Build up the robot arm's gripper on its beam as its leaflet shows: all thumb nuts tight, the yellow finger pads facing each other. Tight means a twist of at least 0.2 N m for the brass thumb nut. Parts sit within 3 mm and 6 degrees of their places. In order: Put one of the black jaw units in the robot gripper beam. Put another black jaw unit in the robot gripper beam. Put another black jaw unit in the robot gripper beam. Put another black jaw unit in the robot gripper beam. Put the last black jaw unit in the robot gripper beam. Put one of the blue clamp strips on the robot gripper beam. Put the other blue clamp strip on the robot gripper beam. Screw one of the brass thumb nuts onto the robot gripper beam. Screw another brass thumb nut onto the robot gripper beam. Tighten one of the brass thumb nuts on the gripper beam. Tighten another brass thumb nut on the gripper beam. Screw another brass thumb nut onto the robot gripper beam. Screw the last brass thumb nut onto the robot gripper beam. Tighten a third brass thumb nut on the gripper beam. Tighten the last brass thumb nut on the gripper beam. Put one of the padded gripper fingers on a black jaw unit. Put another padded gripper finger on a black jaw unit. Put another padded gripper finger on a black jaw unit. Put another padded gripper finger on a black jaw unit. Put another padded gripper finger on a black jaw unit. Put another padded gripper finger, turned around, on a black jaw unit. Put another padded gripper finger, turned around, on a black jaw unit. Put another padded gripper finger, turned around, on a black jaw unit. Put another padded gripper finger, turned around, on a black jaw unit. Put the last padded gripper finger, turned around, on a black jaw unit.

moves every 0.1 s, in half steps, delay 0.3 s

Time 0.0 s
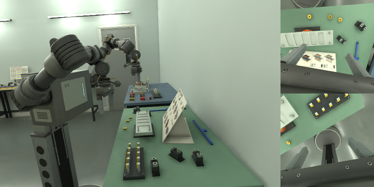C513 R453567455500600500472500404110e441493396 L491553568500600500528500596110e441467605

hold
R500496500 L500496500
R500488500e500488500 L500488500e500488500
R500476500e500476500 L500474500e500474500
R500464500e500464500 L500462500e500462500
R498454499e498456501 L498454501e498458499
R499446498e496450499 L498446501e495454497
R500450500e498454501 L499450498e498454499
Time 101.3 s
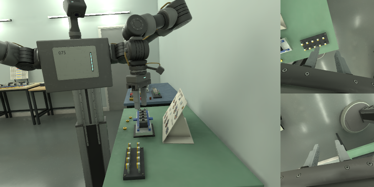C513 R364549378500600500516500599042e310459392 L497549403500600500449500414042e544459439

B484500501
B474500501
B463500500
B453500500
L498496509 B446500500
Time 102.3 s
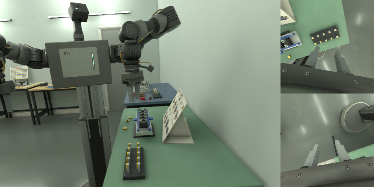C513 R357549410500600500518500598042e303459423 L491549433500600500448500415042e538459464

B433500500
B437500500
B444500500
B451500500
B460500500
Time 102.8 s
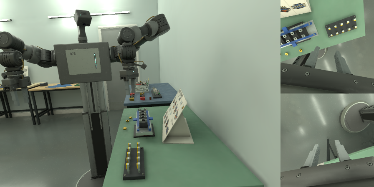C513 R351548446500600500518500598042e297459458 L484548468500600499448500415042e532459499

B469500500
B479500500
B490500500
B498500503
B501500510
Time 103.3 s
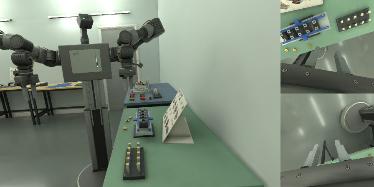C513 R347548467500600500518500598042e292459482 L481548490500600499448499415042e527459523

B501500519
B500500528
R504496505 L502498508 B500500536
B500500544
L503500503 B500500551
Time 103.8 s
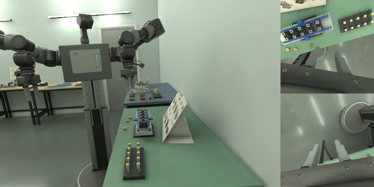C513 R351549466500600500515500599042e295459482 L484549493500600500451500413042e529459529

B500500557
B500500563
R502500501 B500500569
B500500573
B500500577
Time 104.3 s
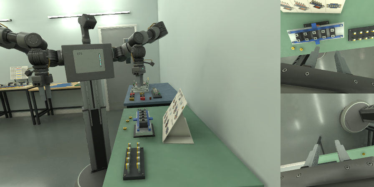C513 R375549460500600500497500600042e314459467 L500549512500600500467500405042e537459552

L501500502 B500500582
R500500500 L501500502 B500500583
B500500584
B500500585
B500500585
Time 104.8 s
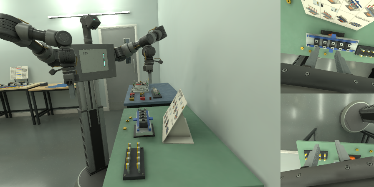C513 R412549461500600500469500595042e351459449 L518549545500600500495500400042e542459593

B500500583
B500500582
B500500579
B500500575
B500500570
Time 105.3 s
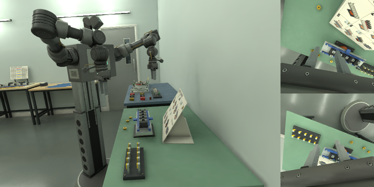C513 R451549472500600500441500581042e397459443 L526549585500600500526500403042e534459638

B500500565
L499498498 B500500559
B500500553
B500500545
R497500497 L499500498 B500500537
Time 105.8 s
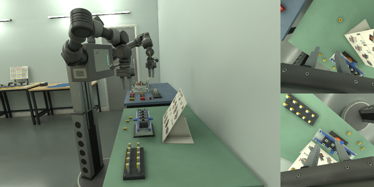C513 R480549491500600500422500563042e436459449 L523549619500600500550500413042e517459674

B500500529
B500500521
B500500513
R499500498 L499500496
hold
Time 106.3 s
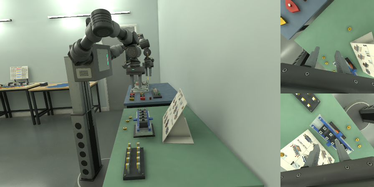C513 R493549504500600500414500551042e458459457 L518549637500600500562500421042e502459692

hold
hold
hold
hold
R491512511500494500500
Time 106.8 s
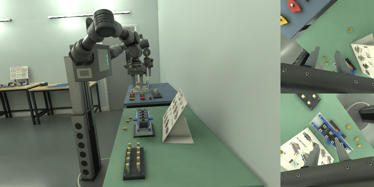C513 R494549505500600500413500550042e461459459 L517549638500600500563500422042e500459694

R479528522500488500500
R463552539500476500500
R449574554500468500500
R441592564500462500500
R440602567500462500500e569568551
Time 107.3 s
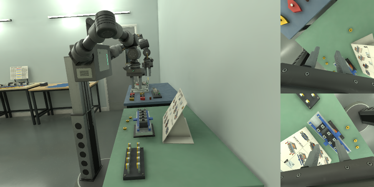C513 R491553508500600500410500545042e462461459 L517549638500600500563500422042e500459694

R441608564500462500500e571582559
R444610559500464500500e565598563
R449614556502468499500e554614566
R452618551502472499500e543620563
R458622543502474499500e525624558
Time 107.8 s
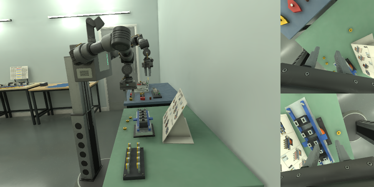C513 R477578525500600499401500512042e478477471 L517549639500600500563500422042e500459694

R465624537500478500500e509628545
R473628528500484500500e492626529
R481622520500488500500e480614516
R490592509e479580506
R494560502e484548500
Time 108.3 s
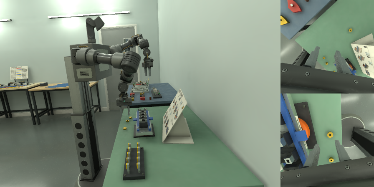C513 R466610537500600500401500489042e487508486 L517549639500600500563500422042e500459694

R500528500501498498500
hold
R500500500
hold
R499502498
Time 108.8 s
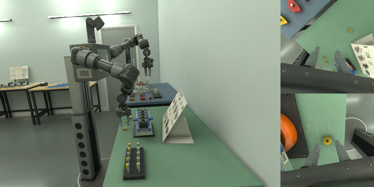C513 R464628539500600500401500484042e483527489 L517549638500600500563500422042e500459694

R499508496501502502500
R498514494e486518487
R499524496e476534482
R499530496e478536488
R498528499e486526496
R500520500
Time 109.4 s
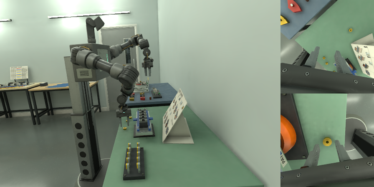C513 R463629538500600500401500485042e482528487 L517549639500600500563500422042e500459694

R502510499
R500504500
hold
hold
R500500500500500500460
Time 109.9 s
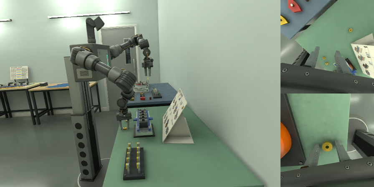C513 R464635538500600500401500485042e478534486 L517549639500600500563500422042e500459694

R500500500500500500460
R500500500500500500460
R500500500500500500462
hold
hold
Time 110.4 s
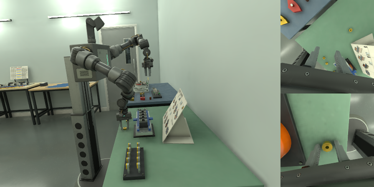C513 R463635538500600500401500485031e478534486 L517549639500600500563500422042e500459694

R499496498
R501482498
R504460493
R514432475
R526410451500498500500
R538408429500496500500
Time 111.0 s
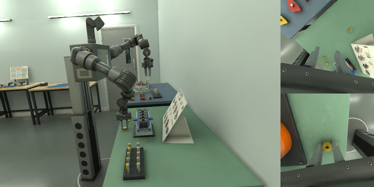C513 R463634537500600500401500485026e478533485 L517549639500600500563500422042e500459694

R548416412500496500500
R553428400498496501500
R556436395498496501500
R557448393500496500500e438432420
R560456389500494500500e436442429
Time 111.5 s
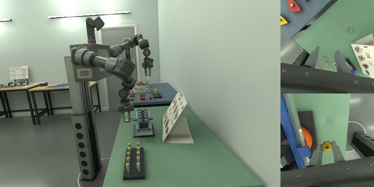C513 R471613524500600500401500483026e477514470 L517549639500600500563500422042e500459694

R558472394e446460447
R551488407500496500500e459478464
R535508434
R519518465
R507518490
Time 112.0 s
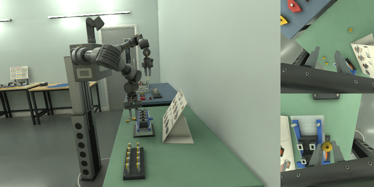C513 R486601496500600500402500479026e462498451 L517549639500600500563500422042e500459694

R502516499
R499512502
R498508501
hold
hold
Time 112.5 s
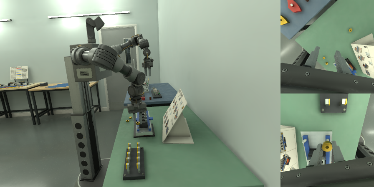C513 R491604486500600500403500478026e459499449 L517549639500600500563500422042e500459694

R500500500
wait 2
R500500500
R499504498
R499506498
R500510500
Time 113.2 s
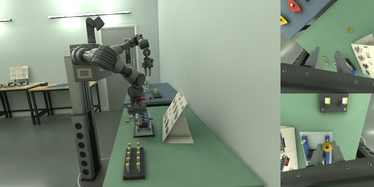C513 R491605487500600500403500478026e459500449 L517549639500600500563500422042e500459694

R500510500
R498510501
R498510501
R500510500
R500510500
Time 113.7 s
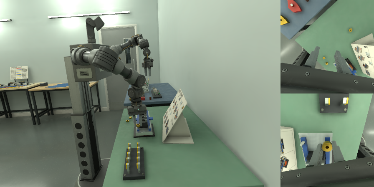C513 R491607486500600500403500478026e459501449 L517549638500600500563500422042e500459694

R500510500
hold
hold
R500500500
hold
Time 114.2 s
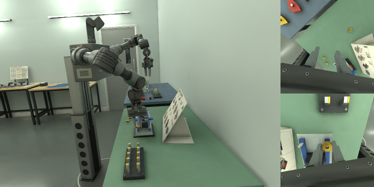C513 R491610486500600500403500478026e460503449 L517549638500600500563500422042e500459694

hold
hold
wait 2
R501500502498546499500
R501500502498592499500
R501500502500614500500
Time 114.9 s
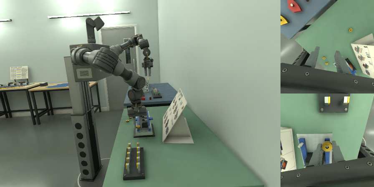C513 R491610486500600500403500478026e459503449 L517549639500600500563500422042e500459694

R501500502502616499500
R501500502499614498500e493512496
R501500502500616500500
R501500502500616500500
R501500502500616500500
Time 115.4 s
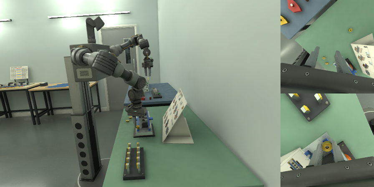C513 R491610486500600499412500548026e458506449 L517549638500600500563500422042e500459694

R501500502500616500500e496512499
R501500502499616498500
R499500502500614500500
R499500502500616500500
R499500502500616500500e496510499
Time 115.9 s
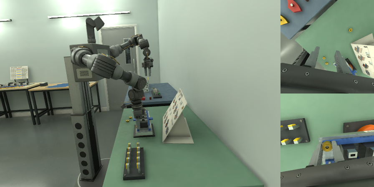C513 R491610486499600500498500600026e456509448 L517549638500600500563500422042e500459694

R501500504500616500500
R501500504500614500500
R501500504500616500500
R501500504500616500500e496508499
R501500504500616500500
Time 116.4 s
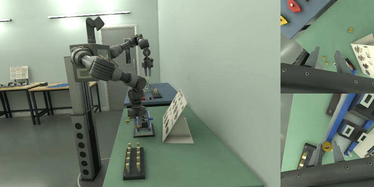C513 R491610486500600500585500552026e454512447 L517549638500600500563500422042e500459694

R501500504500616500500
R501500504500616500500
R501500504502616499500
R501500504502616499500e496508499
R501500504500614500500
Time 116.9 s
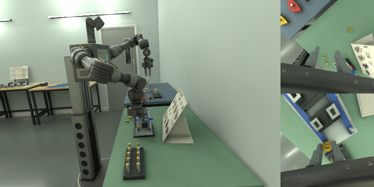C513 R491610486500600500588500453026e453515447 L517549638500600500563500422042e500459694

R501500504500616500500e504494501
R501500504502616499500
R501500504500608500500
R503500503500568500500
hold
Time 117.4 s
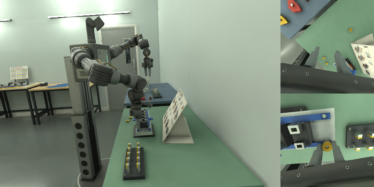C513 R491610486500600500504500400026e452517447 L517549638500600500563500422042e500459694

R503500503499504498500
hold
hold
R501500502502500499500 L502520499
L504544499500496500500
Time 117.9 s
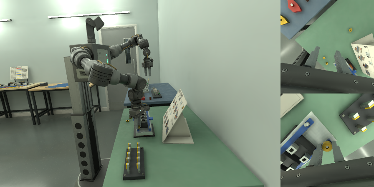C513 R491610486500600500454500411026e452518447 L517549638500600500563500422042e500459694

L515580494500486500500
L529606484500472500500
L548616470500454500500e545578452
L563614459500436500500e545580438
L577604449499422498500e541580424
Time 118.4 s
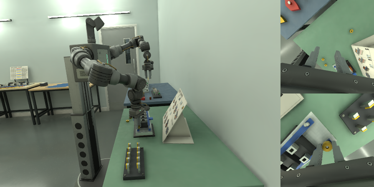C513 R491610486500600500453500412026e451518447 L518557638500600500566500425042e503465692

L586596443499412498500e535584419
L589592442499410498500e530584415
L588594442499412498500e520588407
L583604448499418498500e512596401
L572610453499428496500e503602399
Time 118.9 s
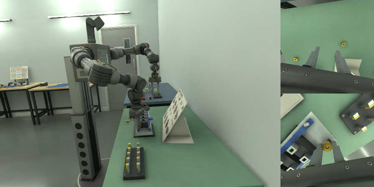C513 R491610486500600500453500412026e451518447 L535586627499600500597501474042e514486675

L554616464499446496500e490604405
L535616478499462498500e479602410
L520594488499480498500
L510564493501492496500
L506530498
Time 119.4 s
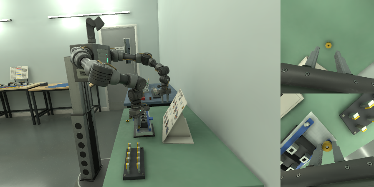C513 R491610486500600500453500412026e451518447 L554613614499600500592501540042e516511650

hold
hold
hold
L501506496498500501500
L500516494
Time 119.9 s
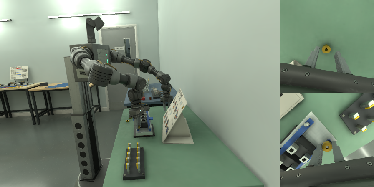C513 R491610486500600500454500411026e451518447 L556628613500600500588500548042e512524639

L498526494
L501530498
L500528500
L500520500
L500512500
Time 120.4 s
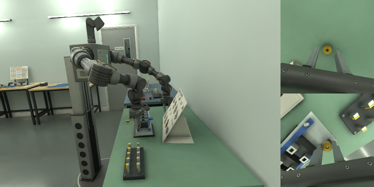C513 R491610486500600500453500411026e451518447 L556631612500600499588500548042e510527637

L500504500500498500500
hold
hold
L501500502500500500460
L502500501500500500460
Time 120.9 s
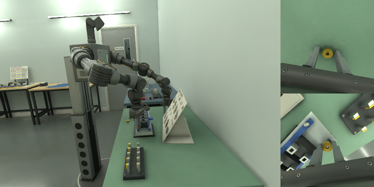C513 R491610486500600500454500411026e451518447 L556635611500600499588500548042e507532632

L502500499500500500460
L499500498500500500464
hold
hold
L501498502
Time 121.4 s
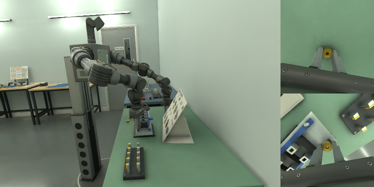C513 R491610486500600500454500411026e451518447 L556635611500600499587500549024e507532631

L498482501
L493460496
L473428478500496500500
L451408460501492502500
L434404442500488500500
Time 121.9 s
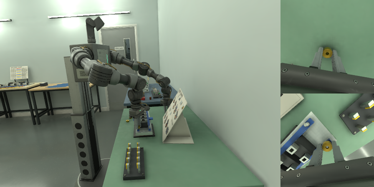C513 R491610486500600500454500411026e451518447 L556633611500600500587500549024e508531633

L418414430499486502500
L407428420499486502500
L402440419501484502500e503474474
L399450414501482502500e502468448
L397460415501482502500e499462430
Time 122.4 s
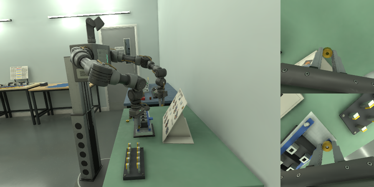C513 R491610486500600500454500411026e451518447 L541611598501600499582500557024e515515647

L401474416501484502500e493468423
L410490426501486502500e488480427
L438508449501490502500e487500446
L468520476500494500500e490516472
L488522493e495516489
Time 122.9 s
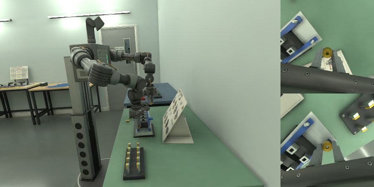C513 R491610486500600500454500411026e451518447 L515600576501600500573500568024e515507634

L496516499
L500510500
L500508500
hold
hold
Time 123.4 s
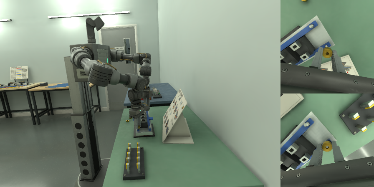C513 R491610486500600500454500411026e451518447 L509604571500600500570500571024e513509626

hold
L500502500
L498502499
L496504499
L498506499
L498510501
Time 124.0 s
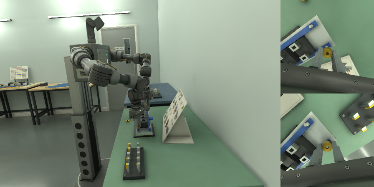C513 R491610486500600500454500411026e451518447 L509605571500600500570500571024e512510626

L500512500
L501512502
L501510502
L501510502
L500510500
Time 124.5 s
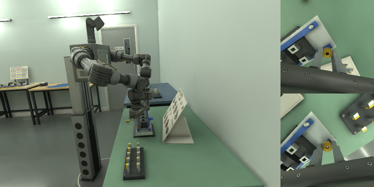C513 R491610486500600500454500411026e451518447 L508608571500600500571500571024e512512625

L500508500
R500500500500500500500 L500500500
hold
hold
hold
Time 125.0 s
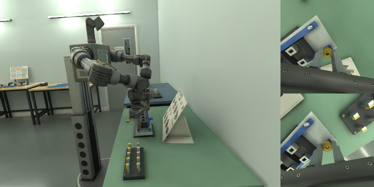C513 R491610486500600500454500411026e451518447 L508609571500600500571500571024e512513625

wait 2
R501500502500500500514 L500500500500548500500
R501500502500492500508 L500500500501598502500
R501500502500454500500 L500500500501624502500e501464481
R500500500500412500500 L501500502500624500500
R500500500500390500500 L501500502500624500500
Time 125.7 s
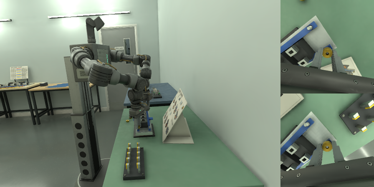C513 R491610486500600500454500411026e451518447 L508609571500600500578500562024e512512625

R499500498500386500500 L502500501502624499500e496464478
R500500500500384500500 L502500501502624499500
R500498500500384500500e508484500 L502500501500624500500e494480485
R500500500500384500500 L504500501500624500500e499494498
R502500501500386500500 L504500501502624499500e499502496
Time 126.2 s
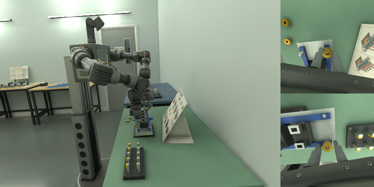C513 R491610486500600500524500403034e452517447 L508610571500600500591500458024e512504620

R502500499500386500500 L504500501502622499500e499502496
R500500500500386500500 L504500501500622500500e500498500
R500500500500386500500 L504500499500624500500e500502500
R500500500500384500500 L504500499499624498500e499496498
R502500499500384500500 L504500499499624498500e500498500
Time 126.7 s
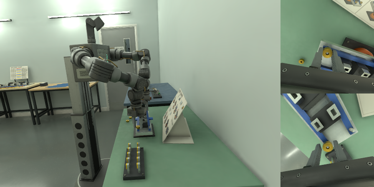C513 R491610486500600500596500472034e454513447 L508610571500600500502500400024e511501619

R502500499500384500500 L504500499500624500500e501504502
R500502500500386500500 L503500497500624500500e500502500
R500500500500386500500 L503500497499624498500e499498498
R500500500500386500500 L503500497500624500500e500504500
R500500500500384500500 L503500497500622500500e500502500
